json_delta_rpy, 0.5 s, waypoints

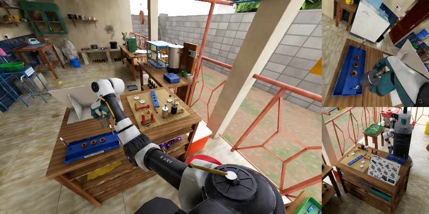R 639 -106 990, 0 1 -100, 64 77 1, 41, tips 14 18 124, 23 75 125, 5 74 126, -10 43 56, -22 42 51. Base. Head -40 36. Camera 90 -59 1432, 59 -52 -62, -64 -76 4

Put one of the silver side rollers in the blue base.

{"arm": {"position": {"x": -18.4, "y": 53.4, "z": -49.1}, "rotation": {"roll": -0.1, "pitch": 0.2, "yaw": 7.7}, "grip": 0.27, "thumb": {"thumb_x": 3.1, "thumb_y": 34.5, "thumb_z": -10.9}, "index": {"index_x": -1.8, "index_y": -17.5, "index_z": -4.1}, "middle": {"middle_x": 0.0, "middle_y": -16.6, "middle_z": -5.4}, "ring": {"ring_x": -0.1, "ring_y": 0.2, "ring_z": -0.1}, "little": {"little_x": 0.4, "little_y": 0.0, "little_z": -0.1}}}
